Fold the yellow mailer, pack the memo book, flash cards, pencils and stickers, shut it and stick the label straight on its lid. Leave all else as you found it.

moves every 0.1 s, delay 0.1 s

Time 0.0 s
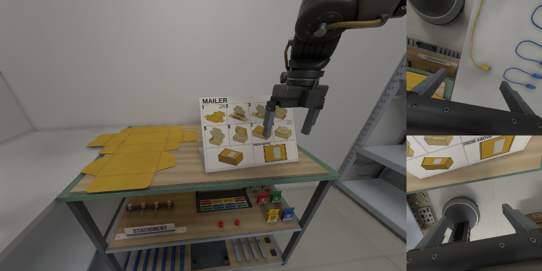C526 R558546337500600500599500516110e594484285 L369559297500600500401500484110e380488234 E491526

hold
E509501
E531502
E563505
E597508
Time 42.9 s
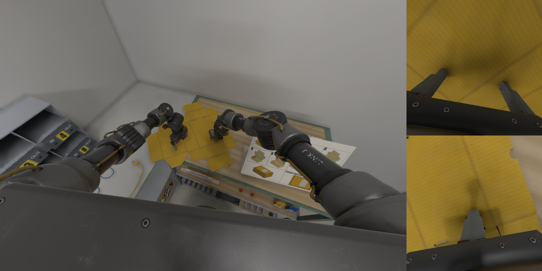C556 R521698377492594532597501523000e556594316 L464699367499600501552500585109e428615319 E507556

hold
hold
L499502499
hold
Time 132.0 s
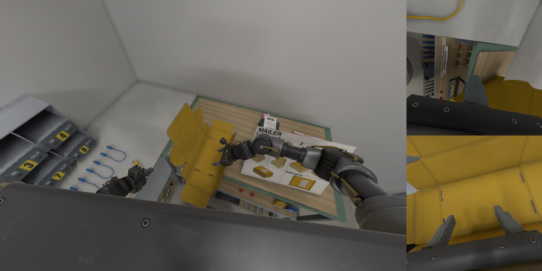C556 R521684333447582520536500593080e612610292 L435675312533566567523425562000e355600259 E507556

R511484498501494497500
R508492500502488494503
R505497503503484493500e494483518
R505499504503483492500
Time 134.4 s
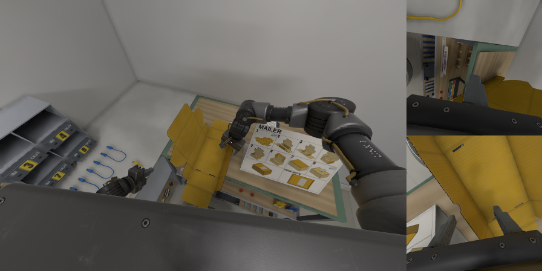C556 R537676342494600503418494556073e591580318 L435675312533566567523425562000e355600259 E507556

R507498506503483493500
R507497505503484493500
R504497504502490495500
R501499502501496497500
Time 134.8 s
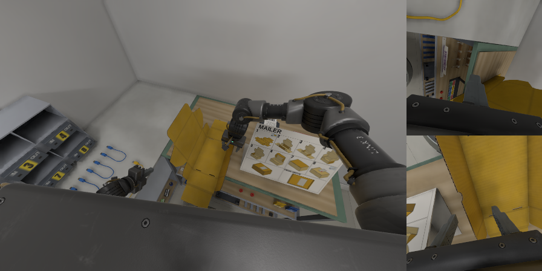C556 R539675344502600506408499538070e587577320 L435675312533566567523425562000e355600259 E507556

hold
hold
R501500499
R502500499 B500500501
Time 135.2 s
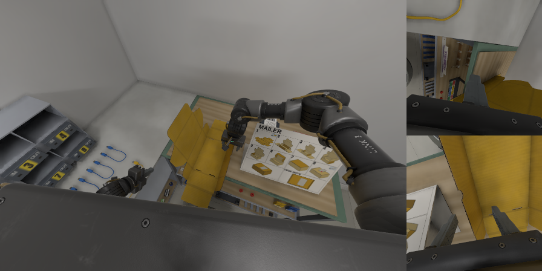C556 R539675344503600506407500538070e587577320 L435675312533566567523425562000e355600259 E507556

R503500498 L499500499 B501500503
R503500497500501501500 L498500498500499500500 B502500507
R503500495 L496500497 B503500510
R505500494500502500500 L495500497500498500500 B503500513
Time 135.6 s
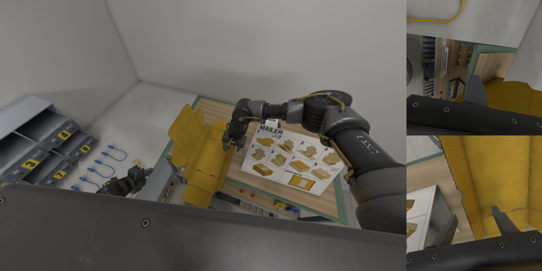C556 R540675343502600506408500539070e588577319 L434675311533566567523425563000e355600258 E507556

R508500493500502500500 L495500497 B504500516
R511500491500503500500 L496500496 B505500518
R513500490500503500500 L496500497500499500500 B505500520
R515501488500504500500 L496500498 B505500521
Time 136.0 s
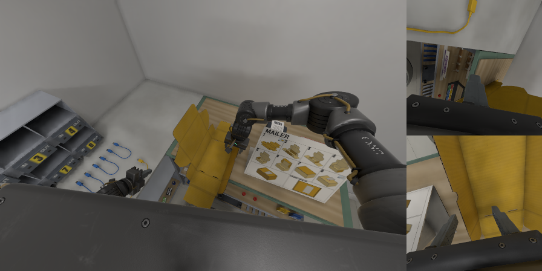C556 R544675340503600507409500542070e593577318 L432675310531566568522425563000e354600257 E507556

R516500487500504500500 L497499498500498500500 B506500522
R517500486500504500500 B506500523
R517500487500504500500 L500500498 B506500523
R518500486500505500500 L500500500 B505500522
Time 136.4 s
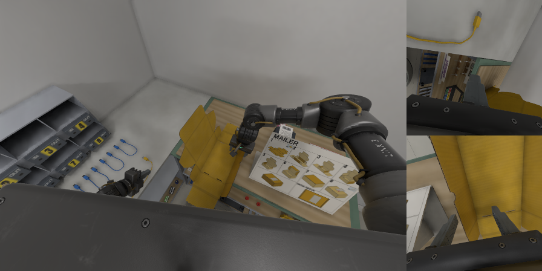C556 R551675334503600506412500547070e600578315 L431675309530566568521425563000e354600257 E507556

R517500486500505500500e516497494 B505500520
R517500486500504500500 L501500502 B504500518
R516500488500504500500 L503500502500501500500 B504500516
R514500490499504500500 L504500503 B503500513
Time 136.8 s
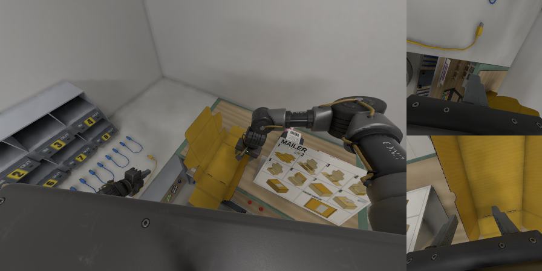C556 R557675329503600507415499552070e607577313 L432675310530566568521425563000e354600257 E507556

R512500491499503500500 L504500502500502500500 B502500510
R509500493500502500500 L505500503 B501500506
R508500494500502500500 L505499503500502500500
R506500496500502500500 L505499503
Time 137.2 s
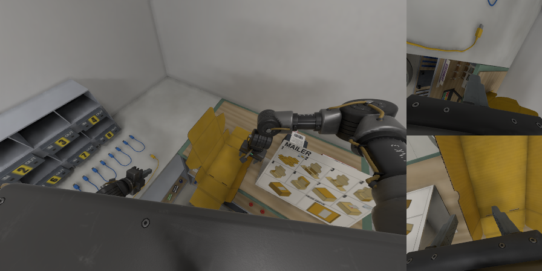C556 R561675326504600506417500555070e611577311 L434675311532566568522425563000e355600258 E507556

R505500497 L504500503
R503500498 L503500502500501500500
R502500499 L502500501
hold
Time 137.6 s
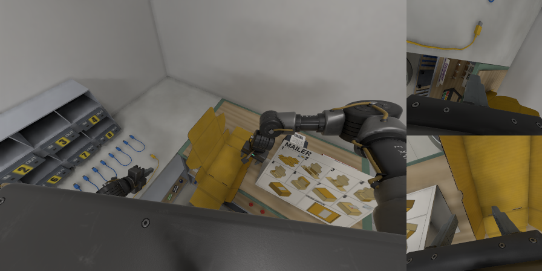C556 R562675326504600506417500556070e612577310 L435675312533566567523425562000e355600259 E507556

hold
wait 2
R500499500e501501500 L500504500e500504500
Re501502501 L500509500e500509500
Re502504501 L500514500e500514500
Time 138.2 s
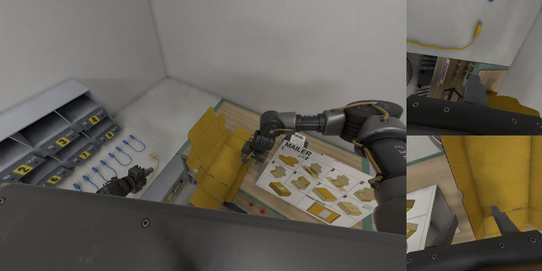C556 R563674326504600506417500556070e612576310 L435675312533566567523425562000e355601259 E507556

Re502505502 L500515500e500516500
R500500500e502505502 L500516500e500517500
Re502504501 L500514500e500515500
L500510500
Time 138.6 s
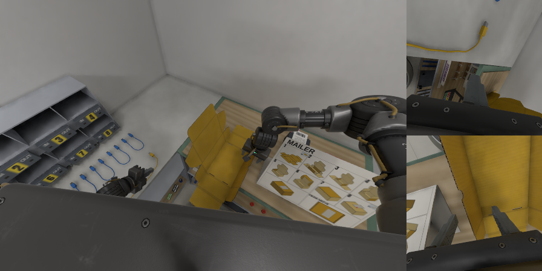C556 R563668326504600506417500556070e613572310 L435675312533566567523425562000e355601259 E507556

R500500500
hold
hold
hold
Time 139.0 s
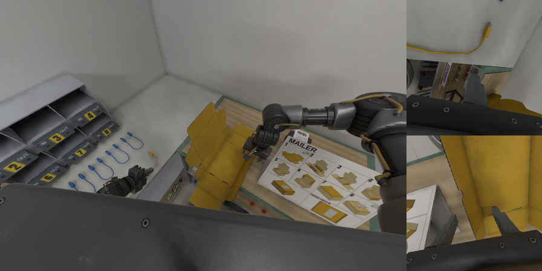C556 R563667326504600506417500556070e613571311 L435675312533566567523425562000e355601259 E507556

hold
E492498
E476495
E465493
E468494
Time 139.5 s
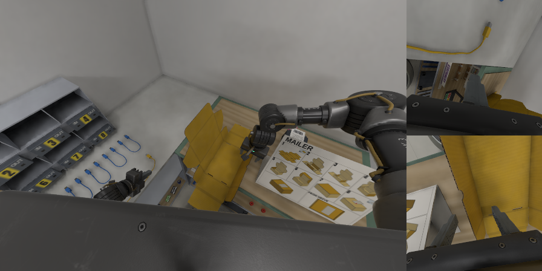C555 R556667330503600506413500550070e607571318 L430675307528566569519425564000e354601248 E503555

hold
hold
hold
hold
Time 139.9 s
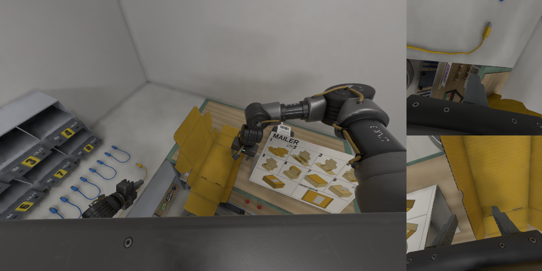C555 R549667333503600506410500544070e601572325 L425676302523566571514425565000e353601238 E499554

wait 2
R502505501500499500500
R504511502499498500500
R506515503
R505515504499498500500
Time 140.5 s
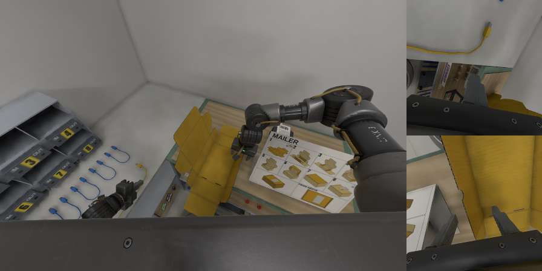C555 R550670334503600505409500542070e602574325 L425676302523566571514425565000e353601238 E499554

R503515503
R501515502
R499515501
R499515500
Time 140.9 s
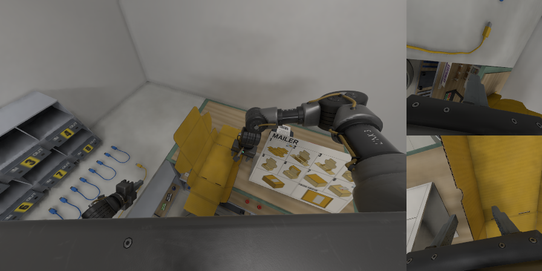C555 R551676335503600505409501541070e601578324 L425676302523566571514425565000e353601238 E499554

R498515500
R499514500
R499509500
hold
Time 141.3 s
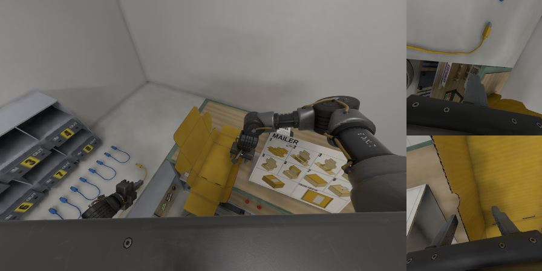C555 R550682335503600505409500541070e600581323 L424676302523566571514425565000e353601238 E499554

hold
R500500500
hold
R499500500500500500488
R498500501
R497500502500500500477
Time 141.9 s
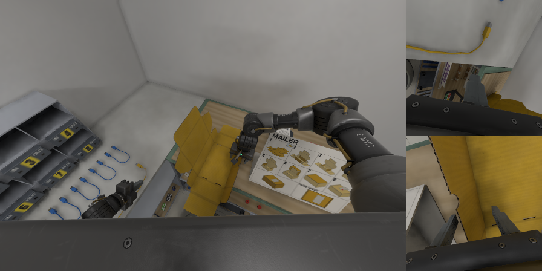C555 R550682335503600505409500541058e600581323 L424676302523566571514425565000e353601238 E499554

hold
R498500501500500500488
R498500501
R497500502500500500489
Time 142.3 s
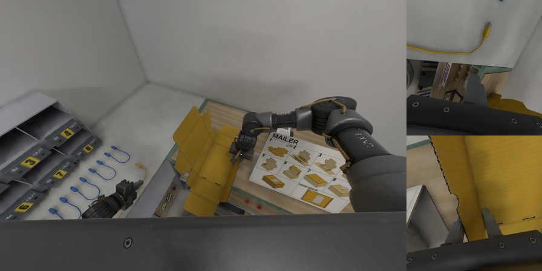C555 R549682336503600505409500541035e599581324 L425676302523566571514425565000e353601238 E499554

R497499502
R497499502500500500488
hold
R498500501500500500494
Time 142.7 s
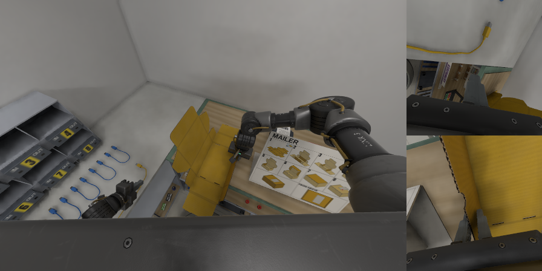C555 R548682336503600505409500541012e598581324 L425676302523566571514425565000e353601238 E499554

R498500501500500500494
R498501501
R499501501500500500495
hold
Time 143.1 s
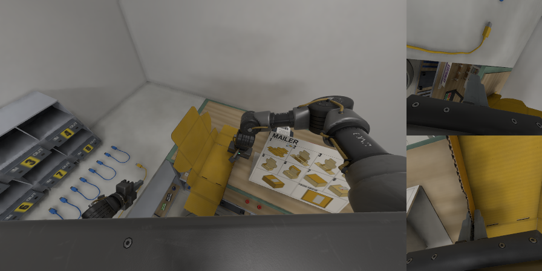C555 R547681337503600505409500541003e597581324 L424676302523566571514425565000e353601238 E499554

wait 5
R498501501
R496501501500501500500
R494501502
R494501503500501500500
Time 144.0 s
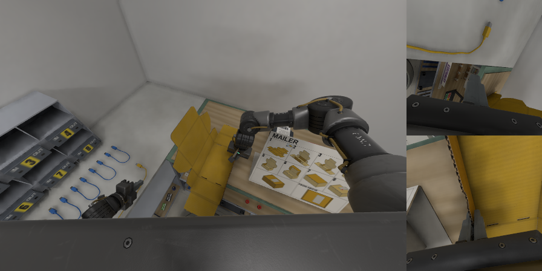C555 R547681337503600505409501542002e596581325 L424676302523566571514425565000e353601238 E499554

R494501503500501500500
R495501503
R495501502500502500500
R494501502
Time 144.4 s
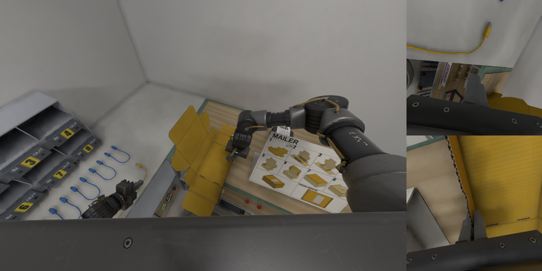C555 R545681338503600505410501543002e594582325 L425676302523566571514425565000e353601238 E499554

R494501503500502500500
R494501503
R495501503500502500500
R495501502
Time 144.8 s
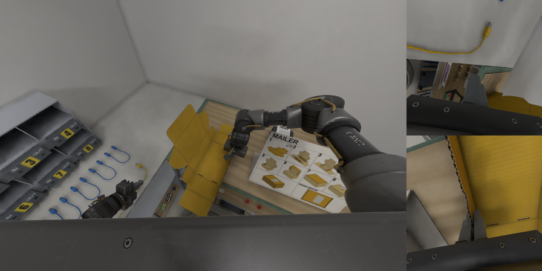C555 R542681339503600505411501545002e592582326 L425676302523566571514425565000e353601238 E499554

R494501502
R494501502500501500500
R494501503500502500500
R494501503501502500500
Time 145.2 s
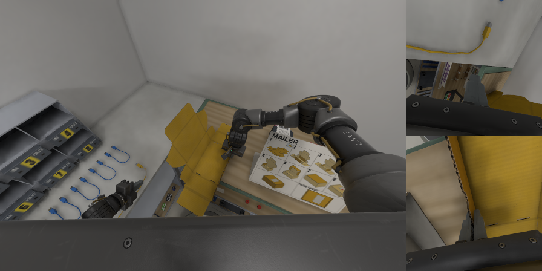C555 R540681340503600504412501547002e589582326 L424676302523566571514425565000e353601238 E499554

R493501503501502500500
R493501503501502500500
R494501503501503500500
R494501502500503500500
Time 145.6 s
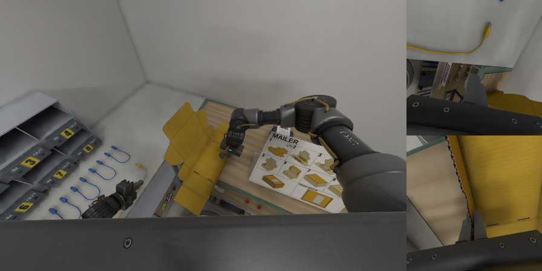C555 R538681341503600504413501549002e587583327 L424676302523566571514425565000e353601238 E499554

R494501502500503500500
R494501503500502500500
R494501502500502500500
R494501502500503500500
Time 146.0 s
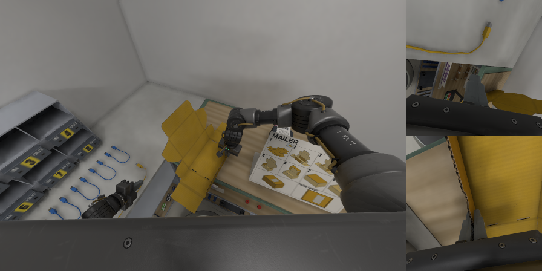C555 R535681342503600504415501552002e585583327 L425676302523566571514425565000e353601238 E499554

R494501502500503500500
R495501503501503500500
R494501502501503500500
R494501502501503500500
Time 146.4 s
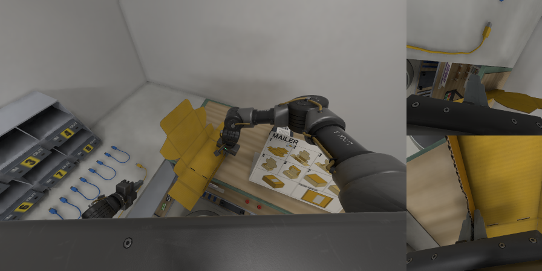C555 R533681342503600504417500555002e583584328 L425676302523566571514425565000e353601238 E499554

R494501502500504499500
R494501503500504499500
R493501503500504500500
R494501503501504500500
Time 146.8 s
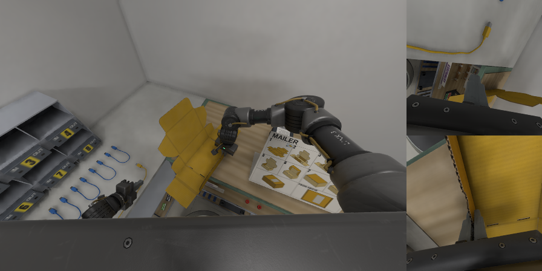C555 R531681343504600504420501559002e580584328 L425676302523566571514425565000e353601238 E499554

R494501502501504500500
R495501502501505500500
R494501502501505500500
R494501502500505500500
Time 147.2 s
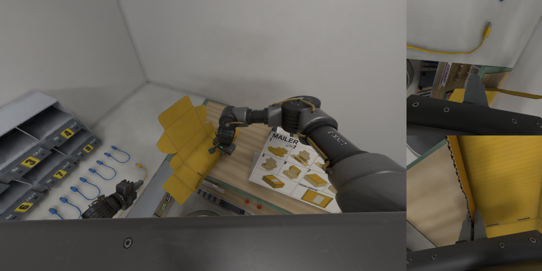C555 R528681344504600504423500564002e577585328 L424676302523566571514425565000e353601238 E499554

R494501503500505499500
R494501502500505500500
R493501502501506500500
R493501501501506500500
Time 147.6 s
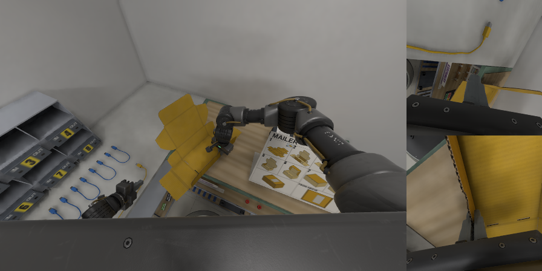C555 R526681344504600503428501569002e575585328 L425676302523566571514425565000e353601238 E499554

R493501501500506500500
R494501501500506499500
R493501501500506499500
R493501501500507500500
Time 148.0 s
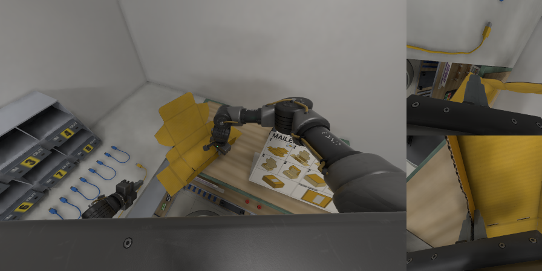C555 R523681344505600503433501575002e572586328 L424676302523566571514425565000e353601238 E499554

R494501500500507500500
R494501499501507500500
R494501499500507500500e493499501
R494501499500507500500
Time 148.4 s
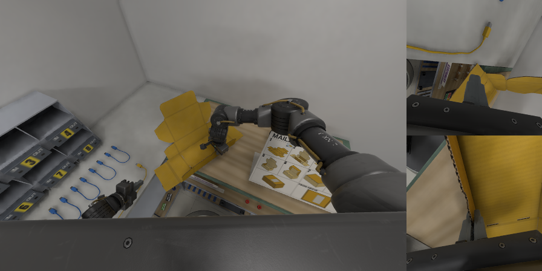C555 R521681344505600503440500580002e569586328 L425676302523566571514425565000e353601238 E499554

R494501498500507500500
R494501496500507500500e492497502
R495501496500507500500
R495501496500507499500
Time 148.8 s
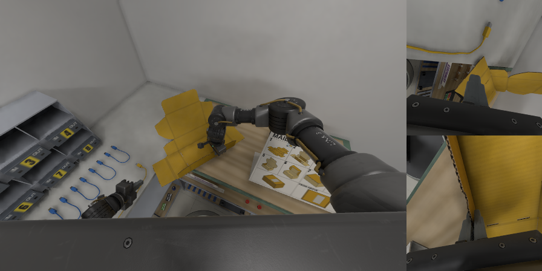C555 R519681344505600503448500586002e567585329 L425675302523566571514425565000e353601238 E499554

R495501496500506499500
R496501497500506499500
R496501496500506500500e494499500
R495501496500507500500
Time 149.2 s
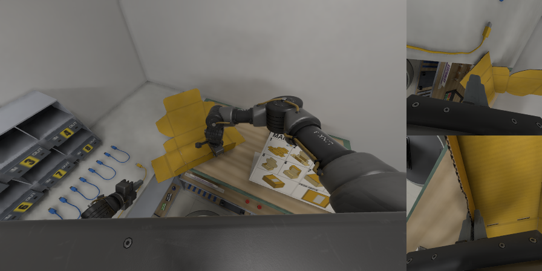C555 R517681342505600502456501590002e565585329 L425675302523566571514425565000e353601238 E499554

R495501495500506500500e492496501
R495501496500506500500
R495501496500506500500e493496501
R495501496500506499500
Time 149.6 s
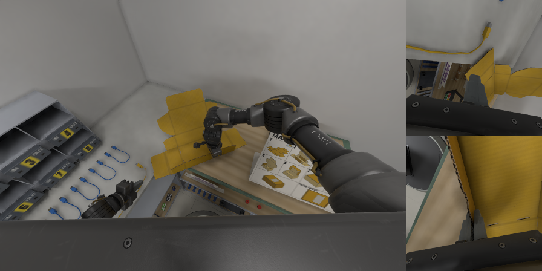C555 R515681340505600502463500593002e563584329 L425676302523566571514425565000e353601238 E499554

R495501496500506499500
R496501496500506499500
R496501496500506500500
R496501496500506500500
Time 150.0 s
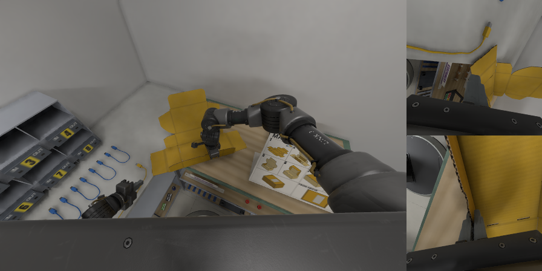C555 R512681339505600501471500596002e561585329 L425676302523566571514425565000e353601238 E499554

R495501496500506500500
R495501496499506500500e493499500
R495501496499506500500
R495501495500506500500e492496501
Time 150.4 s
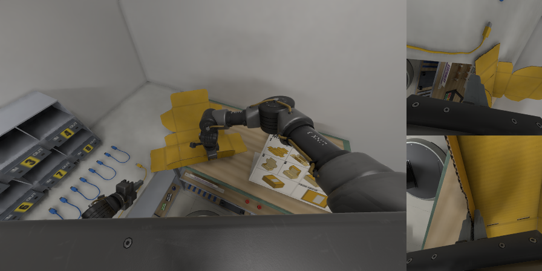C555 R510681337506600501479500598002e559585329 L425676302523566571514425565000e353601238 E499554

R495501495500506500500
R496501495500506500500
R496501495499506500500
R496501495499506500500
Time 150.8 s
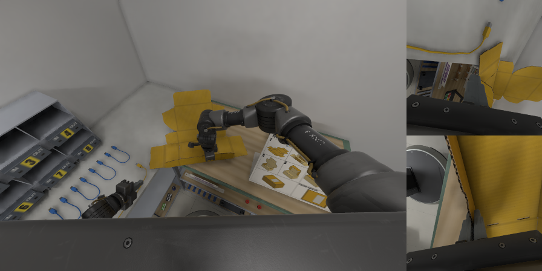C555 R509681335506600501486500599002e557584329 L425676302523566571514425565000e353601238 E499554

R495501496500506500500
R495501496500506500500
R495501496500506500500
R495501495499506500500e494497501
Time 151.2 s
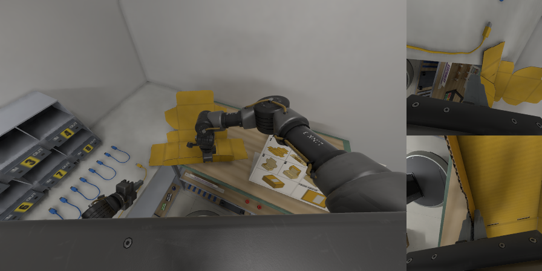C555 R507681334506600500494500600002e556585328 L425676302523566571514425565000e353601238 E499554

R495501495499506500500
R495500495500506500500e493495501
R495500496500506500500
R496500496500505500500
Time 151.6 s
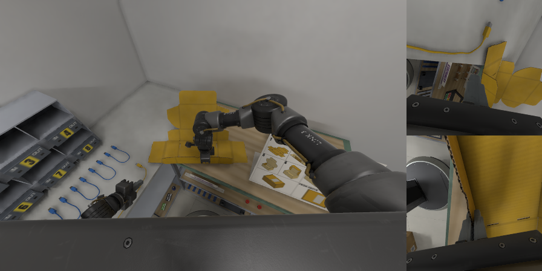C555 R505681332506600500502500600002e553583328 L425675302523566571514425565000e353601238 E499554

R496501495499505500500
R496501495499505500500
R496501495500506500500
R496501495500505500500
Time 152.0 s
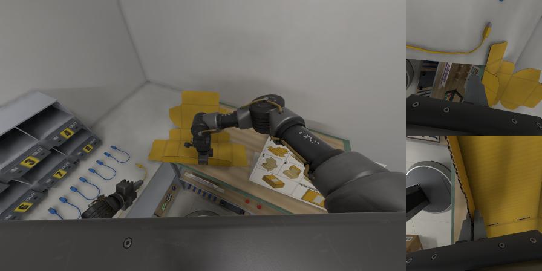C555 R503681330506600499509501600002e552584328 L425675302523566571514425565000e353601238 E499554

R496501495500505500500
R496501495499505501500e496498500
R496501495500505501500
R496501495500505501500e496496501
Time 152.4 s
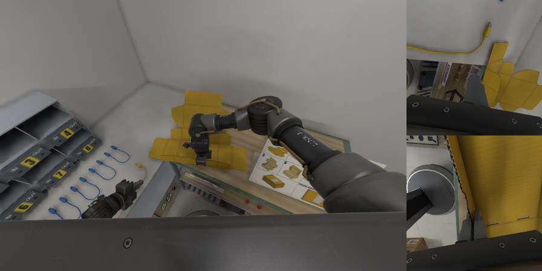C555 R501681328506600499516500599002e550584328 L425675302523566571514425565000e353601238 E499554

R495501495500505501500
R495501495499505501500
R496501495499505501500e498499500
R497501495500504501500
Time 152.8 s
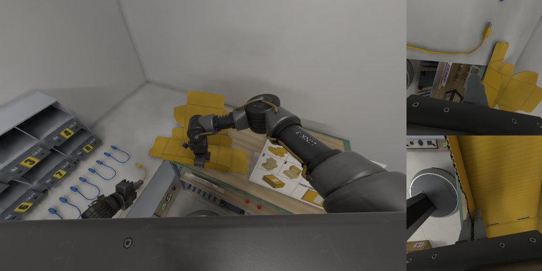C555 R500681326506600498522500597002e548583328 L425675302523566571514425565000e353601238 E499554

R496501495500504501500
R495501494500505501500
R495501495499505501500
R496501495500505501500
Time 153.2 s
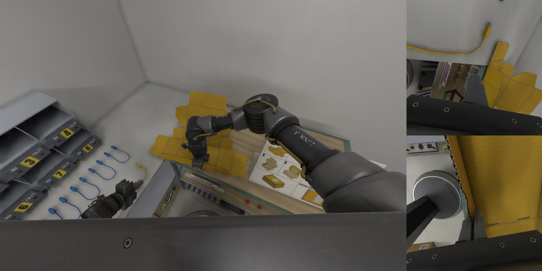C555 R498681324506600498528500596002e547583327 L425675302523566571514425565000e353601238 E499554

R496501495500505501500
R496501494500504501500
R496501495500504501500
R496501495500504501500
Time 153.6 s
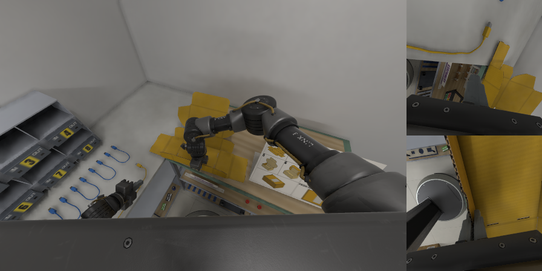C555 R497681322506600498534500594002e546584327 L425675302523566571514425565000e353601238 E499554

R496502495500505501500e497499499
R497502495
R498502497499502501500
hold
